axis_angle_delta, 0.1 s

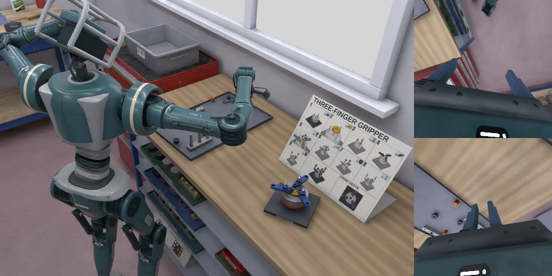R 320 -492 168, 0 -1 -100, -89 -46 1, 22. L 331 248 287, 0 0 -100, -42 91 0, 110. Base. Camera -896 -809 1023, 75 29 -60, 36 -93 -1

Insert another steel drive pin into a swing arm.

right position: 2.9 3.6 -0.4; rotation: 0.06 0.04 1.00 4.5
left position: 0.0 0.0 0.0
base: 0.0 0.0 0.0
